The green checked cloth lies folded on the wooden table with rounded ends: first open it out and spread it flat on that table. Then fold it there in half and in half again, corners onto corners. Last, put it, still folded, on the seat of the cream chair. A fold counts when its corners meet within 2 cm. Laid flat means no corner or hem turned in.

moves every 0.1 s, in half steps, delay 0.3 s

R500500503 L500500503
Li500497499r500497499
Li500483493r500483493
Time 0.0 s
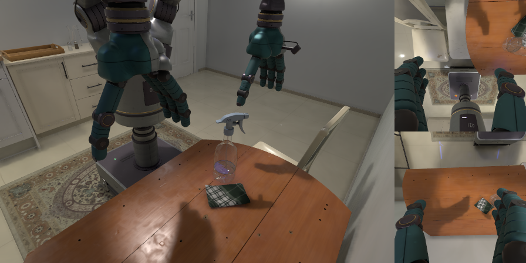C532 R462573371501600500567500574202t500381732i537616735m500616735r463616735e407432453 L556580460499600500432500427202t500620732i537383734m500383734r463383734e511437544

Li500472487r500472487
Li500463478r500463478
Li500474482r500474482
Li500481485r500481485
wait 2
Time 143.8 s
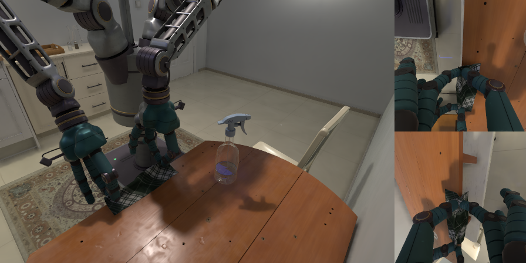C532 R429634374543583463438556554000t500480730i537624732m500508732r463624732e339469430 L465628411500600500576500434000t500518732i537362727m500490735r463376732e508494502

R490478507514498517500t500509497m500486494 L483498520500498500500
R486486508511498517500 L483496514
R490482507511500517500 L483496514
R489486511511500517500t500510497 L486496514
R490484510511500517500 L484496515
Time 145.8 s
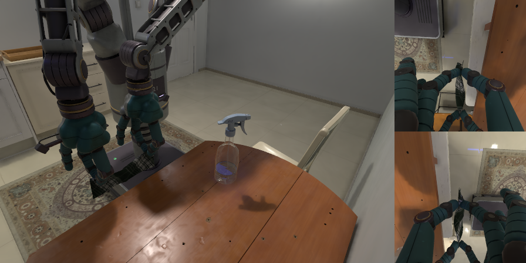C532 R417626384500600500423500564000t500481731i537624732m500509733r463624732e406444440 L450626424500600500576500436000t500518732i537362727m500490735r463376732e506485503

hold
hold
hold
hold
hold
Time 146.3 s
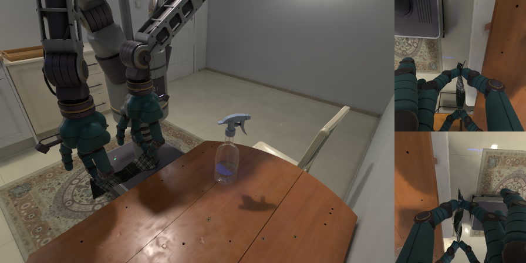C532 R417626384500600500423500564000t500481731i537624732m500509733r463624732e407444440 L450626424500600500576500436000t500518732i537362727m500490735r463376732e506485503

hold
hold
hold
hold
hold
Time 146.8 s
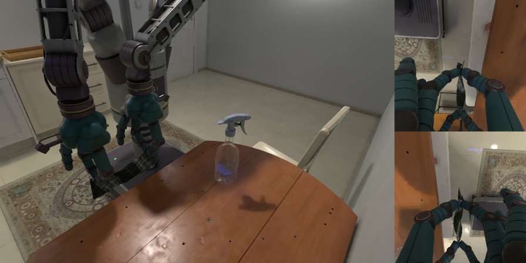C532 R417626384500600500423500564000t500481731i537624732m500509733r463624732e407444440 L450626424500600500576500436000t500518732i537362727m500490735r463376732e506485503

hold
hold
hold
hold
hold
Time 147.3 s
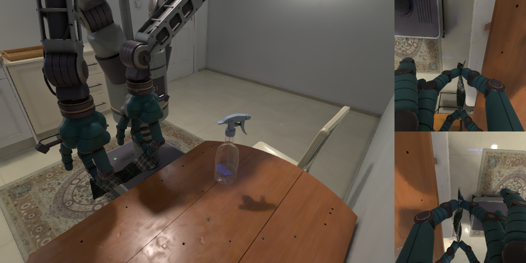C532 R417626384500600500423500564000t500481731i537624732m500509733r463624732e407444440 L450626424500600500576500436000t500518732i537362727m500490735r463376732e506485503

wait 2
R501500501 L503500500
R511502492503500503500 L514502492501500504500
R526504481506500506500 L527504479504500507500
R541506468507500510500 L541506468507498510500
R547508462508500511500 L547508462508498511500e520558495
R547508460507500513500 L549508461508500511500e514562492
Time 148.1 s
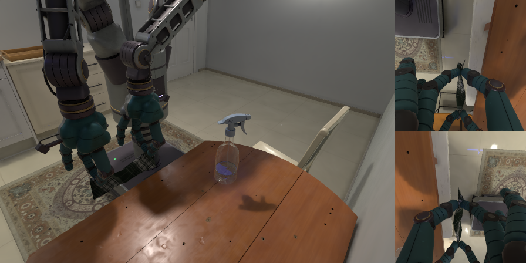C532 R419626383499600502423498564000t500481731i537624732m500509733r463624732e410446440 L452627422498600502576502435000t500518732i537362727m500490735r463376732e507488503

R546508461507500510500 L549508461507500510500e506560489
R547506462506500509500 L546508461506500509500e497556486
R543506461504500507500 L546508464506498506500
R544506462504500507500 L544508465504498504500
R539506468503500506500 L541506468503498503500
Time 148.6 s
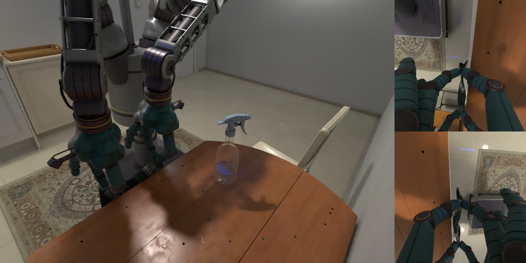C532 R429628374490599510424486564000t500481731i537624732m500509733r463624732e424459436 L462628413489599509575515436000t500518732i537362727m500490735r463376732e510502501

R533504474501500504500 L533504474
R526502481 L526502481499500501500
R523502483499498501500 L521502482
R523502483 L523502483499500499500
R523502481500500500500 L523502481500500500500
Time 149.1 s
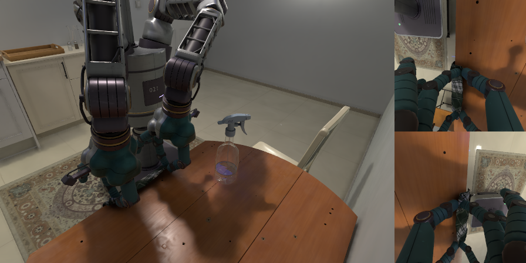C532 R439629365484598514425479563000t500481731i537624732m500509733r463624732e432470433 L472629405484598514575522437000t500518732i537362727m500490735r463376732e507511497

R521500482 L523502483
R523502481501500501500 L524502482500500500500
R526502481 L526502481500500500500
R524502482500500503500 L524502482
R519502485 L520504486501498499500
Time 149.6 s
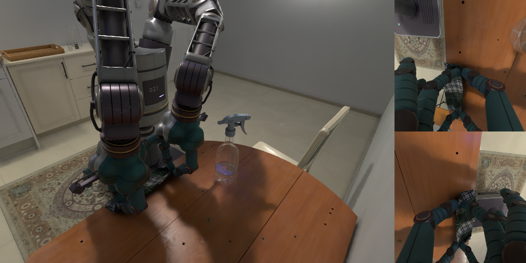C532 R445629360483597515425478563000t500481731i537624732m500509733r463624732e435476432 L478629400482597515574523437000t500518732i537362727m500490735r463376732e502517495

R513500493 L511502494501498499500
R504500499
hold
R500500503500500500500
hold
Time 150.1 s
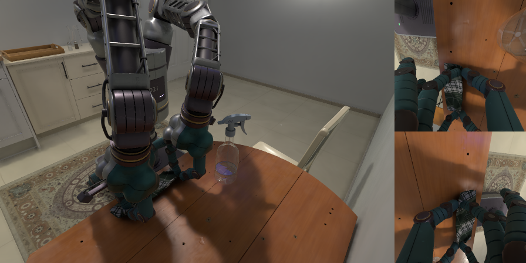C532 R449629356481597516426476562000t500481731i537624732m500509733r463624732e438482430 L483630396480597516574526438000t500518732i537362727m500490735r463376732e495523491

hold
hold
Rt500508497i500504498m500487495r500504498 L500500503t500488495i500493495m500518491r500496499
R501498501t500502499i500519490m500499498r500519490 Lt500497497m500505495r500483491
R501500499t500494500i500528484m500511501r500529483 L501500501t500506499i500484488m500491498r500468481
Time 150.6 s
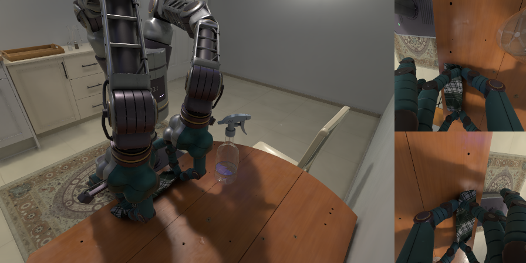C532 R449629356481597516426476562000t500481731i537624732m500509733r463624732e438482430 L483630396481597516575525438000t500518732i537362727m500490735r463376732e495522491

R501500499t500492501i500531480m500516502r500526483 L501500501497500500500t500510500i500474480m500486500r500472482
R501500501t500491501i500522483m500515502r500520486 L503500503t500511501m500484501r500481486
R503500503t500495501i500512490m500508501r500513490 L504498504t500506501m500492501r500488491
R504498501m500502500r500508494 L503498503i500494494
R503498497i500506494 L504498499499500499500i500497497
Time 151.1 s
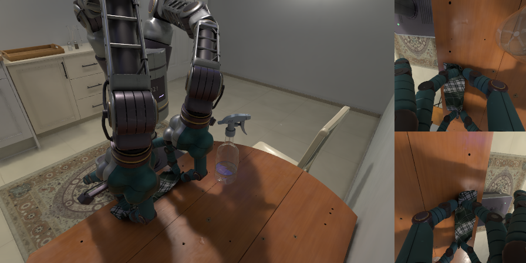C532 R450629355481597516426476562022t500474732i537660710m500524734r463660710e438483430 L483630395481597515575524438022t500526732i537340710m500476734r463342711e496522492

R504498496i500505495 L504498499497500500500i500496497
R506494497499500499500i500505495 L504494499496500499500i500494494
R506480500494500494500i500504496 L504480501494500494500i500495496
R499460499489500489500 L501462501492500489500
R476444487487498484500 L497456506490502487500i500498498
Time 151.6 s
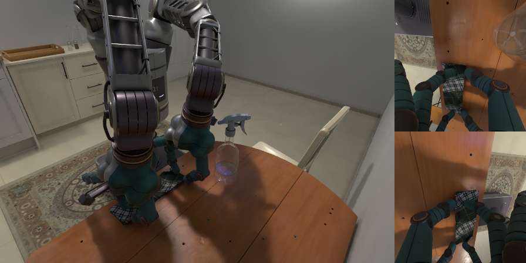C532 R451629354482597515426476563024t500473732i537660710m500525734r463664707e438484430 L484629394482597513575522437024t500527732i537338709m500475734r463336706e497521492

R455440468486496483500i500504496 L494466508490502487500e524454513
R434442447490496484500 L491484508493502490500
R426446438492496486500i500504496 L491492508493502493500
R422448431492496489500i500504496 L491498511496502496500
R419452431493496490500i500504496 L493498513496502496500
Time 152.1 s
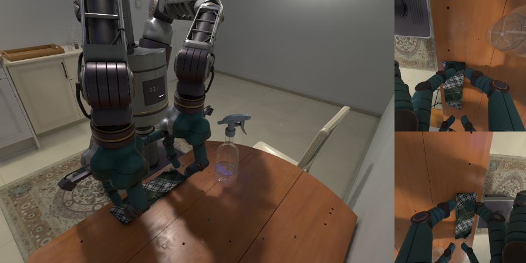C532 R444617348493600505422491562024t500473732i537658712m500525734r463664707e427467432 L484622395492599507576510436024t500527732i537335706m500475734r463336707e504508496

R418458430i500504496 L490500513494502497500
R412466430497500497500i500504496e440526467 L490500513494502497500
R413472431i500504496 L490502513497500497500
R412474430i500505496 L491504511497500497500
R423478438 L490504510499500499500
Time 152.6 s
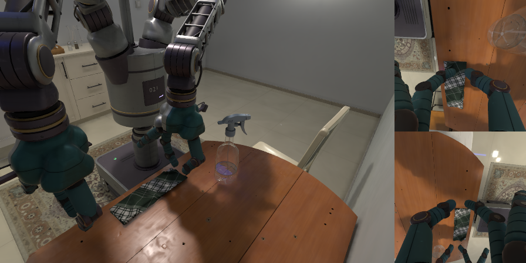C532 R424606330499600501420499560024t500473732i537654715m500525734r463664707e410466426 L482622397497600502575503434024t500527732i537335706m500475734r463336706e507501499

R436482448i500507494 L496504510499500499500
R464490471i500506494 L497502506
R486498491497500500500i500506494
hold
Ri500506494
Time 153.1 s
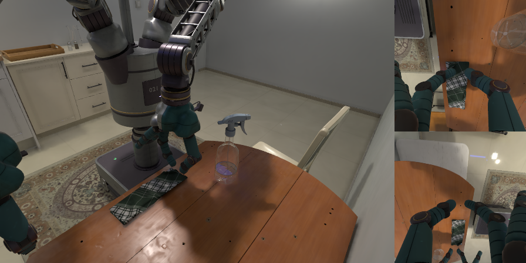C532 R406600315500600501420499560024t500473732i537658713m500525734r463664707e400476419 L480623398500600500576500434024t500527732i537335706m500475734r463336707e508498500

Ri500506494
hold
Ri500507494
Ri500507494
hold
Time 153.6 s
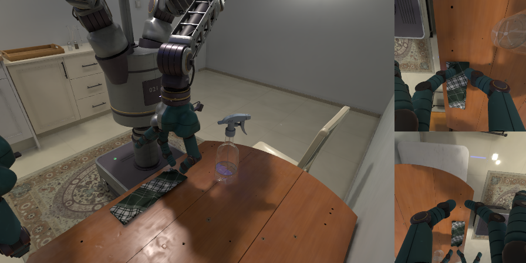C532 R406600315500600500420500560024t500473732i537657713m500525734r463664707e400475420 L480623398499600500575501434024t500527732i537335706m500475734r463336706e508499500

Ri500504496
hold
Ri500503497
Ri500505496
L500506503
Ri500502498 L501516504
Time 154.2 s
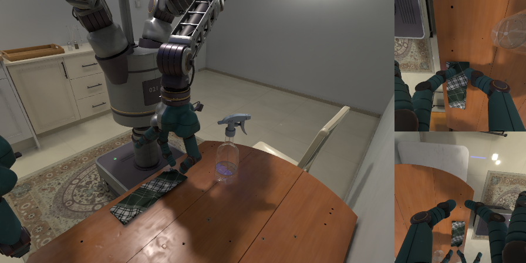C532 R406600315500600500420500560024t500473732i537661710m500525734r463664707e400475420 L480623398499600500575501434024t500527732i537335706m500475734r463336706e508499500

L501526504
L500530503
R501498504 L500528503
L500520503
L501514501
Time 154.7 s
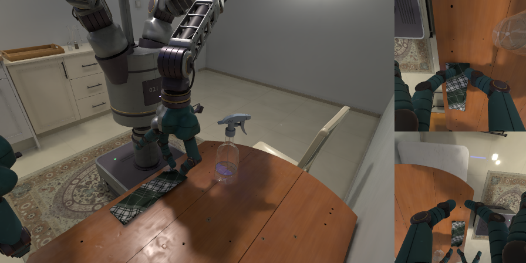C532 R406600315500600500420500560024t500473732i537664707m500525734r463664707e400475420 L480627398499600500575501434024t500527732i537335706m500475734r463336707e508501499

L500510503
L500508503
hold
hold
hold
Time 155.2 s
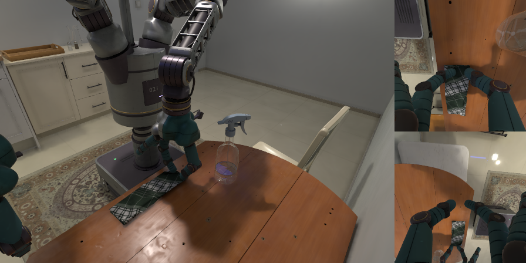C532 R407600315500600500420500560024t500473732i537664707m500525734r463664707e400475420 L480630398499600500575501434024t500527732i537335706m500475734r463336707e507503499

L500490503
L497478500500496500500t500503500m500497500
L485462490500474500500t500509500m500492500
L469454477500448500500t500514500m500486500
L458454468501430499500t500515500m500485500e445492475
L457462467501424499500
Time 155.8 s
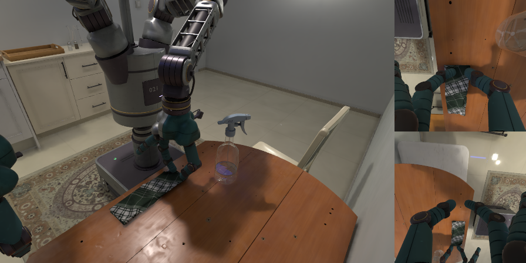C532 R407600315500600500420500560024t500473732i537664707m500525734r463664707e400475420 L480628398499600500577501436027t500529732i537335706m500473734r463336706e506501499

R500500503 L459476470501422499500
L464484471499422499500
L464492474499424499500
L464494474500424500500
L464492471500422500500
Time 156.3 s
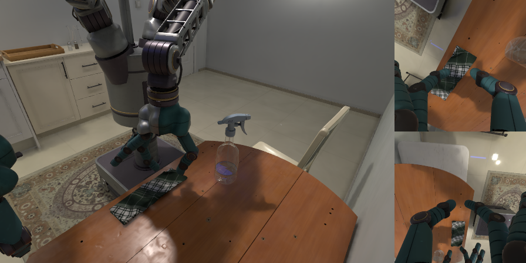C532 R407600315500600500420500560024t500473732i537664707m500525734r463664707e400475420 L471619390500600500600501495059t500545732i537335706m500457734r463336706e493499493

L465492470499424499500
L469494477499432499500
L473496481497446500500
L485496490497468500500
hold
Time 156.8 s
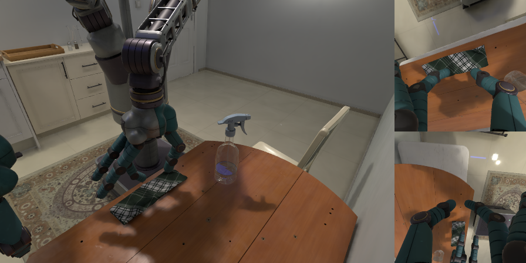C532 R406600315500600500420500560024t500473732i537664707m500525734r463664707e400475420 L461617381500600501577499564060t500545732i537335706m500457734r463336706e479502487

hold
hold
hold
L497516503
L496534501
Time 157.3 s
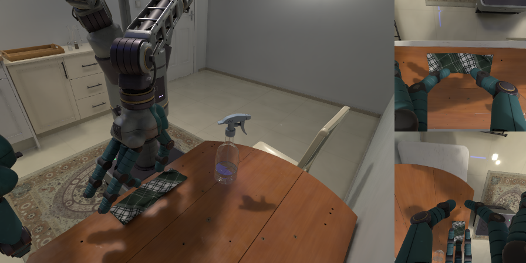C532 R407600315500600500420500560024t500473732i537664707m500525734r463664707e400475420 L459616380500600500567500574060t500545732i537335706m500457734r463336706e476502487

L494552503
L496554501e489548491
L497550503e490544493
L499540504e493538493
L497526503
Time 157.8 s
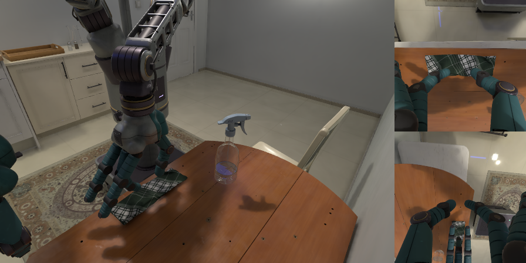C532 R406600315500600500420500560024t500473732i537664707m500525734r463664707e400475420 L458623379500600500567500574060t500545732i537335706m500457734r463336706e475508485

L499514501
L500506503
hold
hold
hold
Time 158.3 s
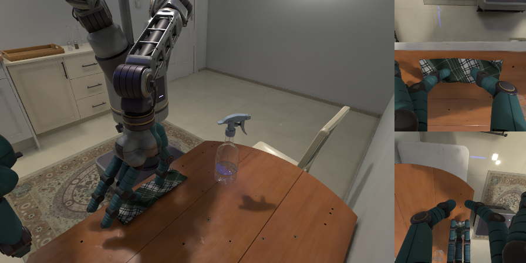C532 R407600315500600500420500560024t500473732i537664707m500525734r463664707e400475420 L458631379500600500567500574060t500545732i537335706m500457734r463336706e474513485

Lt500495500m500504500
hold
Lt500495500m500504500
Lt500495500m500504500
Lt500495500m500504500
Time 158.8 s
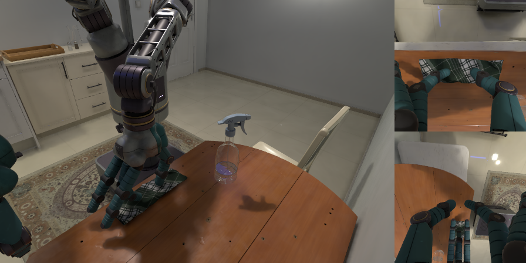C532 R407600315500600500420500560024t500473732i537664707m500525734r463664707e400475420 L458631379500600500567500574053t500542732i537335706m500460734r463336706e474512485

Lt500495500m500504500
Lt500495500m500504500
Lt500495500m500504500
Lt500495500m500504500
Lt500495500m500504500
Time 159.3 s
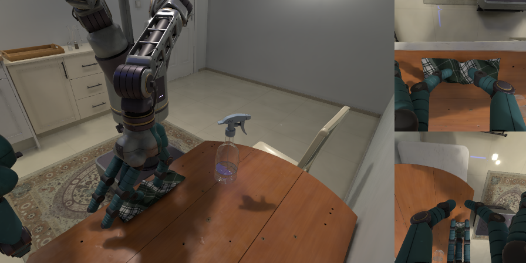C532 R407600315500600500420500560024t500473732i537664707m500525734r463664707e400475420 L458631379500600500567500574043t500536732i537335706m500465734r463336706e474512485

Lt500495500m500504500
Lt500495500m500504500
Lt500495500m500504500
Lt500495500m500504500
Lt500496500m500504500
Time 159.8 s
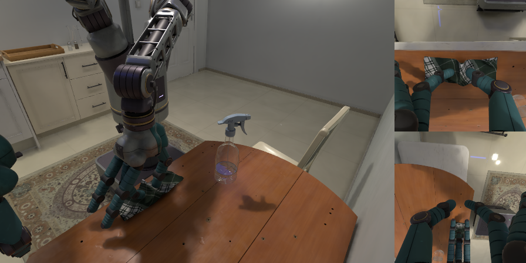C532 R407600315500600500420500560024t500473732i537664707m500525734r463664707e400475420 L458631379500600500567500574030t500529732i537335706m500471734r463336706e474512485

Lt500496500m500504500
Lt500496500m500504500
Lt500496500m500504500
Lt500496500m500504500
Lt500496500m500504500
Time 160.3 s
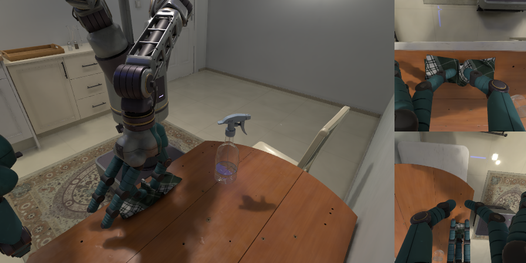C532 R407600315500600500420500560024t500473732i537664707m500525734r463664707e400475420 L458631379500600500567500574017t500522732i537335706m500477734r463336706e474512485

Lt500496500m500504500
Lt500496500m500505500
Lt500496500m500505500
Lt500496500m500505500
Lt500496500m500505500
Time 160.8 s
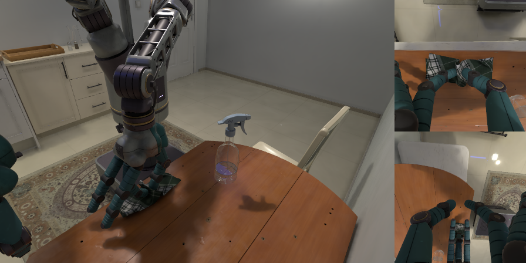C532 R407600315500600500420500560024t500473732i537664707m500525734r463664707e400475420 L458631379500600500567500574007t500517731i537335706m500482734r463336706e474512485

Lt500496501m500505500
Lt500496500m500506499
Lt500498499m500504498
Lt500493497i500505505m500513495r500505505
Lt500488495i500510508m500519492r500510508
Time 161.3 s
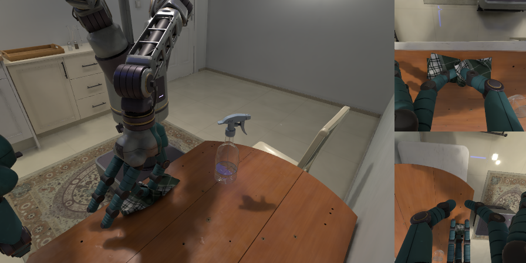C532 R407600315500600500420500560024t500473732i537664707m500525734r463664707e400475420 L458631379500600500567500574000t500514733i537335706m500486736r463336706e475512485

Lt500486494i500510508m500522490r500510508
Li500510508r500510508
Li500510507r500510507
Li500510507r500511507
Li500511507r500511507
Li500511507r500511507
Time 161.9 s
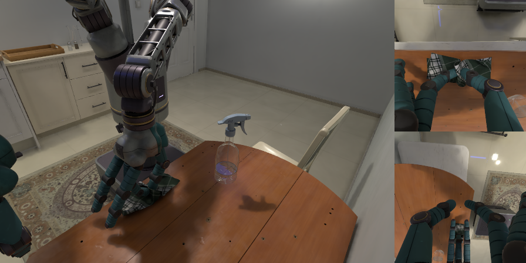C532 R407600315500600500420500560024t500473732i537664707m500525734r463664707e400475420 L458631379500600500567500574000t500514732i537348716m500486735r463348717e475512485

L499490504499498501500i500511506r500511506
L497472503497498503500i500511506r500511506
L497450500496500504500i500509505r500509504
L497438500494500506500i500508504r500508504
L497434500494500506500
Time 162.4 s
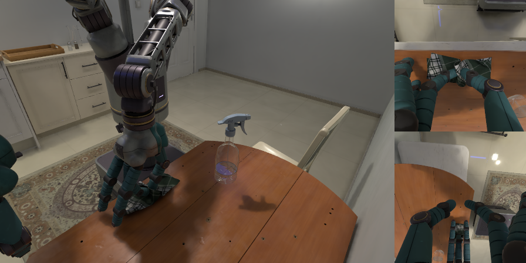C532 R407600315500600500420500560024t500473732i537664707m500525734r463664707e400475420 L458630379500600500567500575000t500514732i537365727m500486735r463366728e476510486

L497436500496500507500
L493438496491500511500i500502501
L492440491486500514500
L486442486480500520500
L482442481476500524500
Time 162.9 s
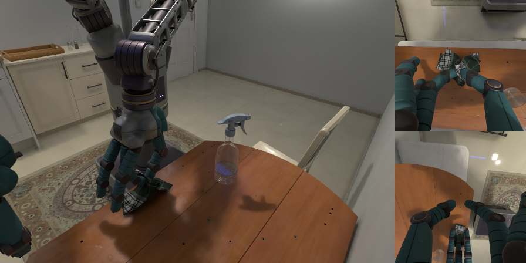C532 R407600315500600500420500560024t500473732i537664707m500525734r463664707e400475420 L457615378496600494566507574000t500514732i537374732m500486735r463375732e483497489

L482450481474500525500
L483456483477500522500
L489474491486500517500
L493488496
hold
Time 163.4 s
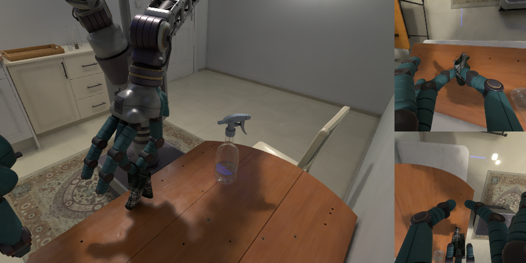C532 R407600315500600500420500560024t500473732i537664707m500525734r463664707e400475420 L452600372478594474563534570000t500514732i537376733m500486735r463376732e498487498

hold
hold
L501498504
hold
hold
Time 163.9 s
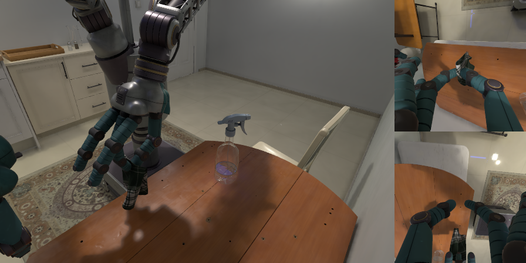C532 R407600315500600500420500560024t500473732i537664707m500525734r463664707e400475420 L451599371475593472561538569000t500514732i537376733m500486735r463376732e501487499

hold
hold
hold
hold
hold
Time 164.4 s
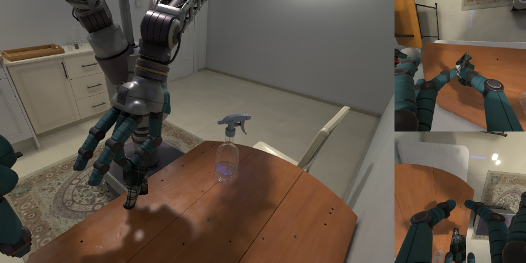C532 R407600315500600500420500560024t500473732i537664707m500525734r463664707e400475420 L451598371475593472561538569000t500514732i537376733m500486735r463376732e501487500

hold
hold
hold
hold
hold
hold
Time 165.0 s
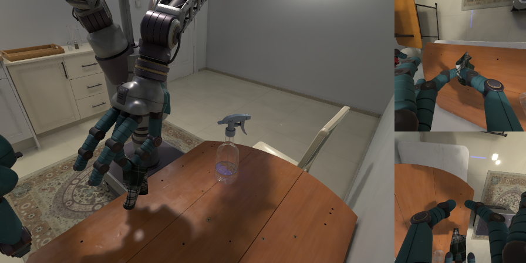C532 R407600315500600500420500560024t500473732i537664707m500525734r463664707e400475420 L451599371475593472561538569000t500514732i537376733m500486735r463376732e501487500

L513512513494502506500
L525524523486502511500e569516533
L542534540484500513500e590516549
R501498504 L546532550487500513500
L549532556493500510500
L549534556496500507500
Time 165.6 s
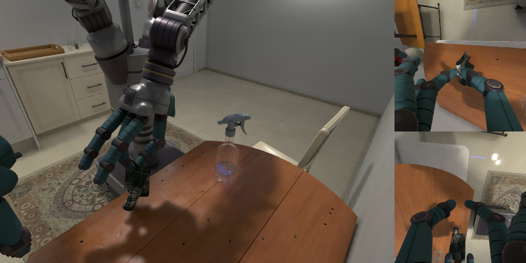C532 R407600315500600500420500560024t500473732i537664707m500525734r463664707e400475420 L456603376470589465559546566000t500514732i537376733m500486735r463376732e511488505

L549536556497500506500
R499500504 L547538554
L545544554503502500500
L540548550507502496500
L538550544510500493500
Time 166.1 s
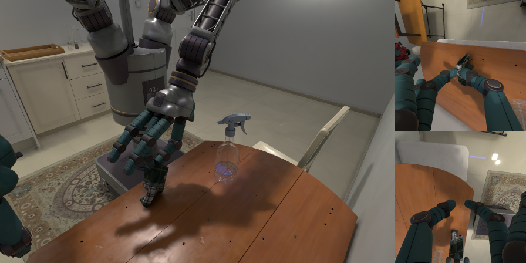C532 R406600315500600500420500560024t500473732i537664707m500525734r463664707e400475420 L468612389466585461557552564000t500514732i537376733m500486735r463376732e527489518

L533548540511500492500
L532546539511500489500e496508493
L532542539511500489500e496508493
R500498503 L526536536510500490500e492502491
L522530529509500492500
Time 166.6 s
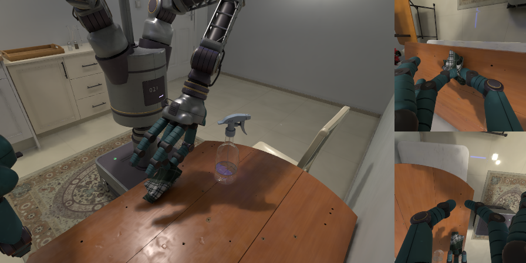C532 R406600315500600500420500560024t500473732i537664707m500525734r463664707e400475420 L477624399471590468560544567000t500514732i537376733m500486735r463376732e531491520

L511518517
hold
hold
hold
hold
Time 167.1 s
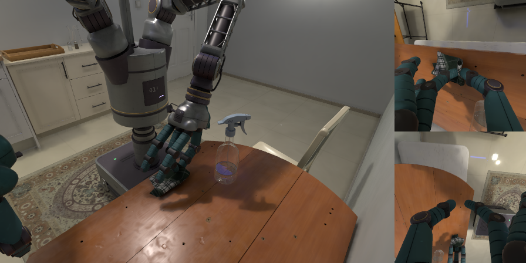C532 R406600315500600500420500560024t500473732i537664707m500525734r463664707e400475420 L481629404475593472562538569000t500514732i537376733m500486735r463376732e530490519

R500500525493490493500t500499500m500501500 L500492503
R501502547486480486500 L501484504
R498498569480474480500 L500476506501500499500
R502496576479470479500 L500474506
R502500582478468480500 L499476501
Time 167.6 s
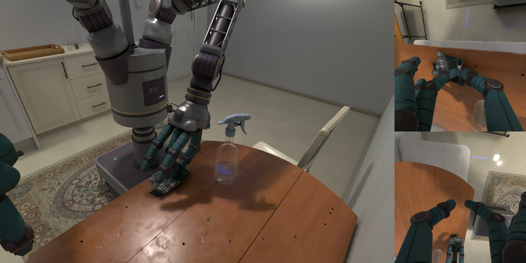C532 R407601318504600496417506555025t500472732i537664707m500526735r463664707e397467423 L481628404475593472562538569000t500514732i537376733m500486735r463376732e529489519

R503504586475466480500 L500476503501500499500
R503502583475468480500 L501476504
R500500569479476484500 L500476503500500497500
R502500554485482487500 L500482503
R504502547486482488500 L500486503
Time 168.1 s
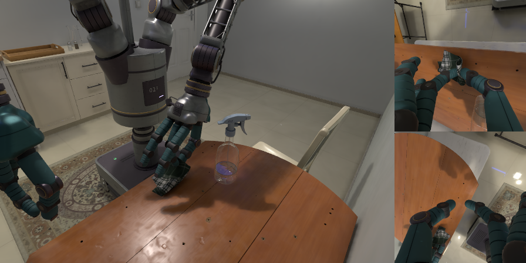C532 R408601337524594477408529525026t500472732i537664707m500526735r463664707e376444438 L481622404476593474562536570000t500514732i537376733m500486735r463376732e528485520

R501504544487482490500 L501488504501500499500
R502502537489486491500 L499486504
R504504533492490491500 L499488504
R507506530492490491500 L500490503
R505504528490490493500 L501492504
